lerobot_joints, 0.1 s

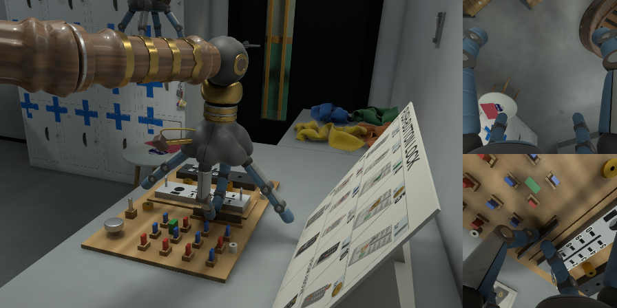R joints 25 78 -92 77 81 -87 -23, 769 -88 39, -5 1 -100, 26 97 0, 10, tips 0 -15 179, 146 0 157, 0 15 179, -146 0 157. L joints -20 97 80 118 -101 -95 -10, 489 543 284, 0 0 -100, 0 -100 0, 195, tips 0 110 179, 110 0 179, 0 -110 179, -110 0 179. Torso joints 304. Camera 839 -767 402, -5 94 -34, 100 7 3
{"right_j1.pos": 25.4, "right_j2.pos": 77.7, "right_j3.pos": -91.6, "right_j4.pos": 76.8, "right_j5.pos": 80.9, "right_j6.pos": -86.7, "right_j7.pos": -23.3, "right_grip.pos": 5, "right_thumb_x.pos": 0.0, "right_thumb_y.pos": -15.2, "right_thumb_z.pos": 178.7, "right_index_x.pos": 146.1, "right_index_y.pos": -0.1, "right_index_z.pos": 157.4, "right_middle_x.pos": 0.0, "right_middle_y.pos": 14.7, "right_middle_z.pos": 178.5, "right_ring_x.pos": -146.0, "right_ring_y.pos": -0.1, "right_ring_z.pos": 157.4, "left_j1.pos": -19.6, "left_j2.pos": 97.0, "left_j3.pos": 80.2, "left_j4.pos": 118.1, "left_j5.pos": -100.7, "left_j6.pos": -95.2, "left_j7.pos": -9.6, "left_grip.pos": 100, "left_thumb_x.pos": 0.0, "left_thumb_y.pos": 109.8, "left_thumb_z.pos": 178.8, "left_index_x.pos": 109.9, "left_index_y.pos": 0.0, "left_index_z.pos": 178.8, "left_middle_x.pos": 0.0, "left_middle_y.pos": -109.9, "left_middle_z.pos": 178.8, "left_ring_x.pos": -109.9, "left_ring_y.pos": 0.0, "left_ring_z.pos": 178.8, "t1.pos": 304.3}

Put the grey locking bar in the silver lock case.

{"right_j1.pos": 25.4, "right_j2.pos": 77.4, "right_j3.pos": -91.7, "right_j4.pos": 76.7, "right_j5.pos": 80.7, "right_j6.pos": -86.5, "right_j7.pos": -23.4, "right_grip.pos": 5, "right_thumb_x.pos": 0.0, "right_thumb_y.pos": -15.0, "right_thumb_z.pos": 178.7, "right_index_x.pos": 145.7, "right_index_y.pos": -0.1, "right_index_z.pos": 157.7, "right_middle_x.pos": 0.0, "right_middle_y.pos": 15.1, "right_middle_z.pos": 178.7, "right_ring_x.pos": -145.7, "right_ring_y.pos": -0.1, "right_ring_z.pos": 157.7, "left_j1.pos": -19.6, "left_j2.pos": 97.0, "left_j3.pos": 80.2, "left_j4.pos": 118.1, "left_j5.pos": -100.7, "left_j6.pos": -95.2, "left_j7.pos": -9.7, "left_grip.pos": 100, "left_thumb_x.pos": 0.0, "left_thumb_y.pos": 109.8, "left_thumb_z.pos": 178.8, "left_index_x.pos": 109.9, "left_index_y.pos": 0.0, "left_index_z.pos": 178.8, "left_middle_x.pos": 0.0, "left_middle_y.pos": -109.9, "left_middle_z.pos": 178.8, "left_ring_x.pos": -109.9, "left_ring_y.pos": 0.0, "left_ring_z.pos": 178.8, "t1.pos": 304.3}
